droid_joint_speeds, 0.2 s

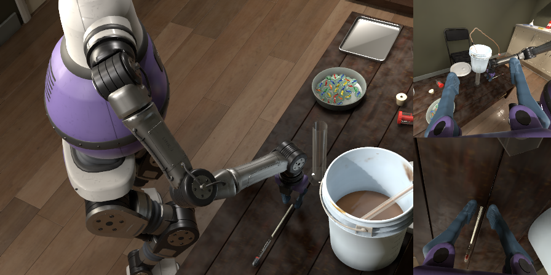R joints 21 38 -42 76 -136 72 -21, 447 -350 29, 1 1 -100, 69 -73 0, 22. L joints 39 39 -30 111 -75 54 -19, 487 78 511, 18 -97 -18, -91 -23 35, 100. Torso joints 155. Camera 88 -1483 1710, 8 65 -75, 96 -25 -11

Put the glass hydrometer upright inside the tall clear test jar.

[-0.07, -0.06, 0.10, -0.06, -0.07, -0.02, -0.07, 0.78, 0.00, 0.00, 0.00, 0.00, 0.00, 0.00, 0.00, 0.00, 0.001]
